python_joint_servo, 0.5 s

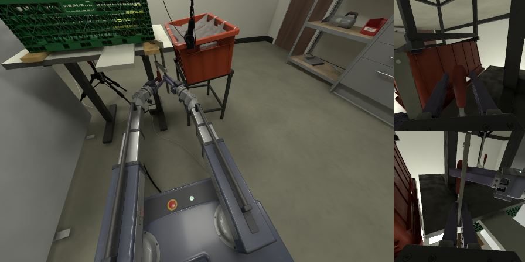R joints 0 87 105 118 -30 -114, 849 -70 576, 87 44 23, -45 89 0, 6. L joints -5 143 152 91 -33 -91, 929 -36 521, 79 -62 1, 62 79 0, 43. Torso joints 30. Camera 34 -23 978, 62 -19 -76, -29 -96 0
right.servo_j([0.008, 0.087, 0.105, 2.056, -0.527, -1.994])
right.gripper.move(0.006)
left.servo_j([-0.084, 0.143, 0.152, 1.580, -0.582, -1.582])
left.gripper.move(0.043)
torso.move(0.030)

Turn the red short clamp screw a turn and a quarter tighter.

right.servo_j([0.009, 0.087, 0.105, 2.054, -0.533, -1.993])
right.gripper.move(0.000)
left.servo_j([-0.002, 0.174, 0.183, 1.578, -1.038, -1.578])
